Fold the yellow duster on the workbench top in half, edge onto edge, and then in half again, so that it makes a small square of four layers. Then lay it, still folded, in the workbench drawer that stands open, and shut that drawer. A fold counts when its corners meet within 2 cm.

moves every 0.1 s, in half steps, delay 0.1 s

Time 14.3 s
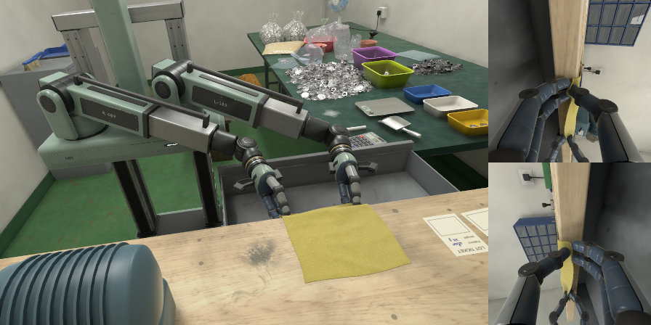C534 R508618374535518408493598516000t500494646i512510646m488510646e464601437 L550618378494517402499401483000t500506647i512492648m488494648e531600446

Rt500502499i500499500m500499500 Lt500496498i500505499m500505498
Rt500505498i500496499m500496499 Lt500492497i500505498m500507497
Rt500506496i500493498m500494498 Lt500490496i500505497m500508497
Rt500506497i500494498
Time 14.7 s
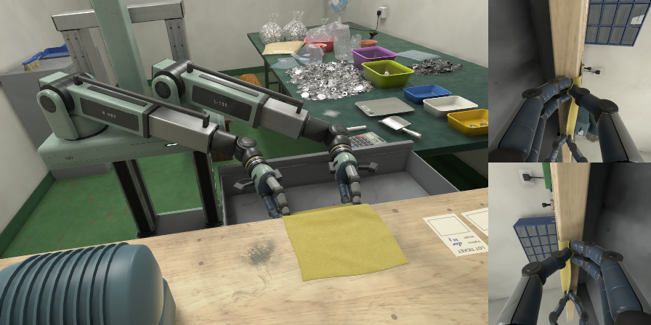C534 R508618374535518408493598516000t500496645i512509647m488509646e464601437 L550618378494517402499401483000t500506647i512494648m488495648e531600446

Lt500492497i500505498m500507497
Li500505498
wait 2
R497478499507500501500 L497478499506498499500
R497458499513498505500 L497458499513498500500
R499434498519498506500 L497434499521500498500
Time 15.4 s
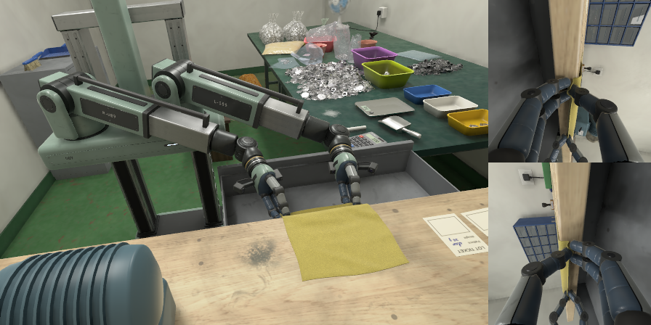C534 R508617374535519408493598518000t500497645i512509646m488508646e464597437 L550616378494518402499402482000t500506647i512493648m488495649e531596446

R499420498522498509500 L499420498526500499500
R500404500525498510500 L500404500526500499500
R501392502525498510500 L499392503526500499500
R501386506519500506500 L500386504520500499500
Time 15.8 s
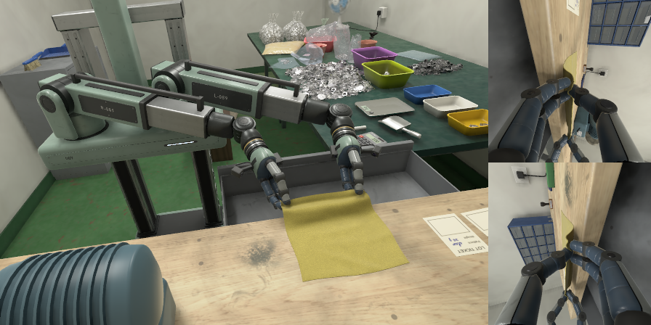C534 R509604374534532412488595530000t500497645i512509646m488508646e464579435 L550604378494532405499405468000t500506647i512493648m488495649e530578444

R502384508512500503500 L499384507513500498500
R502384508 L499384507
R502384508503500501500 L499384507
R502388508 L501388506t500492496
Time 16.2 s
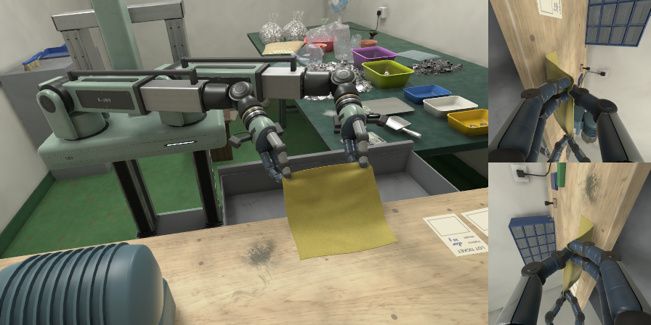C534 R509586375534539414486592537000t500497645i512509646m488508646e465561435 L550585379494539408498408461000t500506647i512493648m488495649e530561445

R503394505 L500394504
R501412497 L501412497i500506497
R502436486 L500434487
R500470469 L501468470t500491496
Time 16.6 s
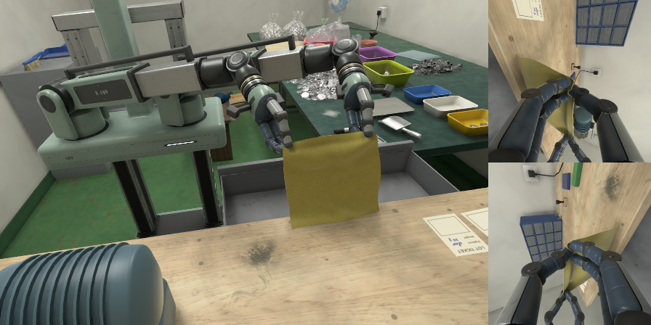C534 R510569376534540415485592537000t500497645i512509646m488508646e466548435 L551569380494539408498408461000t500506647i512493648m488495648e531549444

R503498456 L503498456m500508496
R503520447 L504520449
R505532446 L505532446
R504538445 L504538445
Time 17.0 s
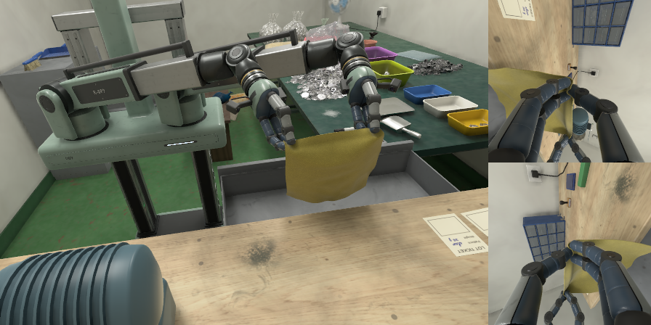C534 R511569369533540415485592537000t500497645i512509646m488508646e467549428 L552569373494539408498408461000t500506647i512493647m488495648e533550438

R504544445 L503540443
R503544443 L503544443i500507497
R503546443 L503546443
R502548445 L505546446t500490496
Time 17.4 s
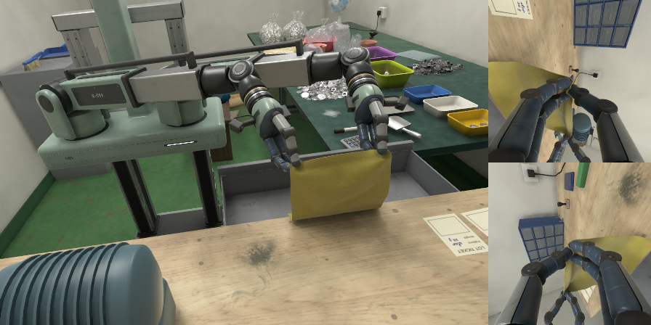C534 R512576360533540414485592537000t500497645i512509646m488508646e468556421 L553576364494539408498408461000t500506647i512493647m488495648e534556430

R503548447 L503548447m500509496
R503548452 L504546449502500499500
R504542454503500501500 L501542453504500500500
R503534461511500504500 L503532461511500499500
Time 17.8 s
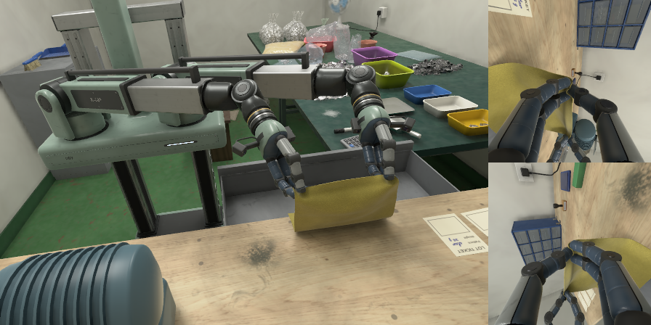C534 R513584351533540414485592537000t500497645i512509646m488508646e470562413 L554584355494539408498408461000t500505647i512493647m488495648e536562423

R503524470516500506500 L501524470517498498500
R499512480513500505500 L499512480515498499500
Lt500490495i500508497
L498500496504500500500
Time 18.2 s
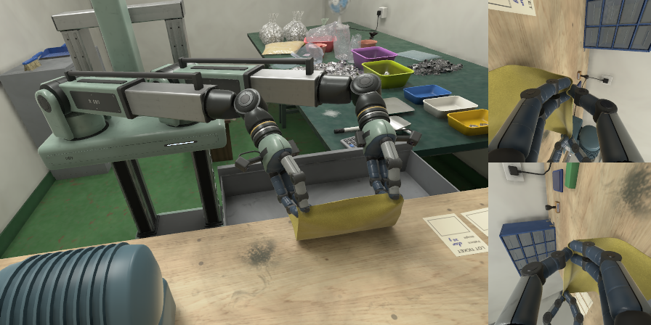C534 R513589347532546417483589543000t500497645i512509646m488508646e471562408 L554588351495546411498411454000t500505647i512493647m488495648e536561418

hold
hold
hold
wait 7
R502508513503508501500 L501506511502502499500
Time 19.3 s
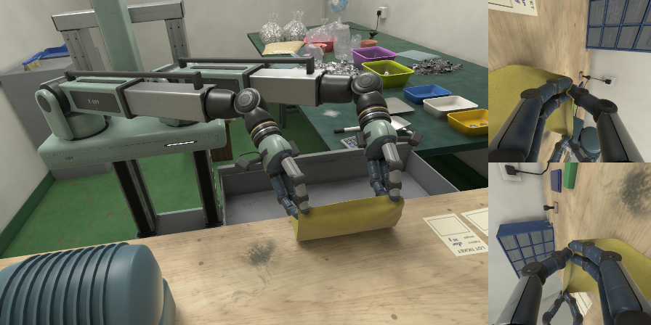C534 R513589346532547418483588544000t500497645i512509646m488508646e471561408 L554589350494547412498412453000t500505647i512493648m488495648e536561418

R505516529505514502500 L502516521504504498500
R508526543511516504500 L505526533511510499500
R507530550516512506500 L506530539517514498500
R506534553523506507500 L507534541523514498500
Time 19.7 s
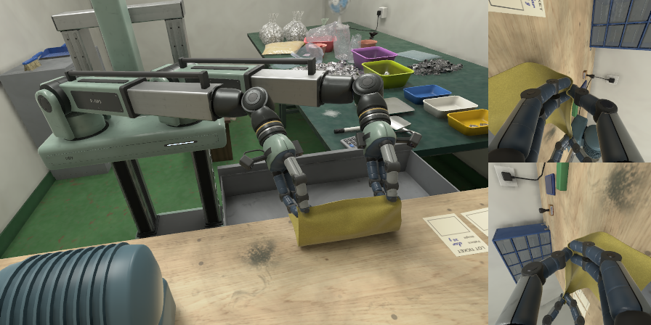C534 R514593352525551418485586549000t500497645i512509646m488508646e476562413 L555593355491551414495414449000t500505647i512493648m488495648e539562420

R503536552527502509500 L504536540528510498500
R500536547529502508500 L501536539530506497500
R499538543526500507500 L499538538527502496500
R498538537521500506500 L497538535521500497500
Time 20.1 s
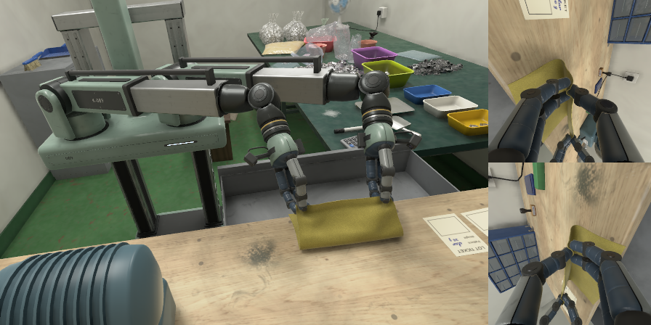C534 R515599360522564426482577561000t500497645i512509646m488508646e478561415 L556599362488563423491423437000t500505647i512493648m488495648e541561421

R498538532 L498538532514500497500
R497534526 L497534526
R497530521503500501500 L497530521
R496524515 L496524515
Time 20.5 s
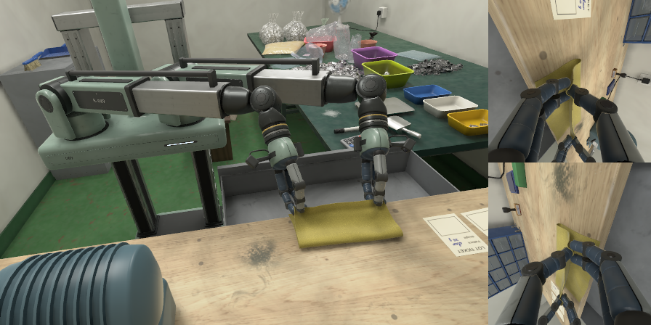C534 R515606365521568430480573565000t500497645i512509646m488508646e479565418 L556606367489568427490427433000t500505647i512493648m488495648e540564423

R496520511 L496518511
L496510506
hold
hold
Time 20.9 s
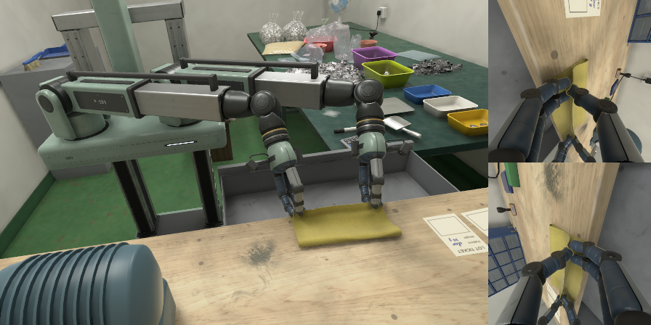C534 R514608367521568430480573565000t500497645i512509646m488508646e479567419 L555608368489568428490427433000t500505647i512493648m488495648e540567424

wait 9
R498496501 L497494499
R498492501t500502498i500497499m500497499 L497492499t500494497i500505498m500506497
R498490501t500495500i500502500m500502500 L497490499t500502498i500498498m500498498
R497488499t500488500i500506500m500506500 L497488499t500510499i500493499m500491499
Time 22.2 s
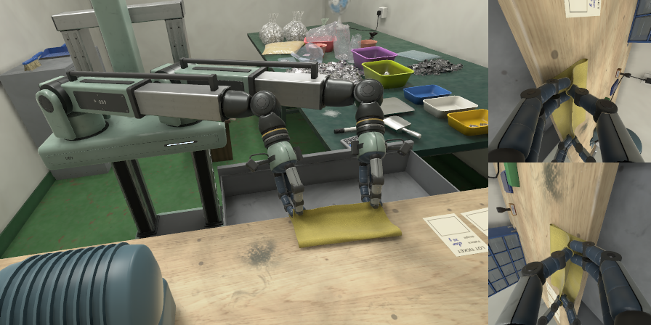C534 R515608367521568430480573565000t500496645i512509646m488508646e479566419 L555608368489568428490427433000t500506647i512493648m488495648e540566424

R497490499t500487501i500507501m500508501 Lt500511499i500491499m500490499
R497492499 L498492501t500510500m500490500
R498494501t500496500i500503500m500503500 L499494503t500505500m500495500
R496496506t500499500m500501500 L499496507m500498500
